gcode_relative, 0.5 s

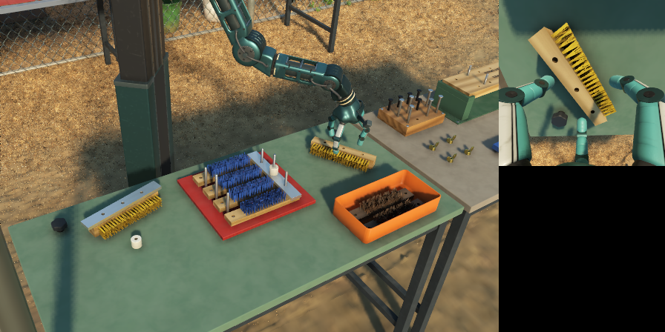R 552 -20 68, -1 0 -100, -99 -16 1, 97, tips 0 -57 152, 49 28 153, -49 28 153. Base. Camera 427 -1479 1044, -10 79 -61, 99 15 4

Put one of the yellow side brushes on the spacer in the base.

G91 G1 X4.8 Y4.6 Z-5.4 A0.0 B0.0 C0.6 S97.3
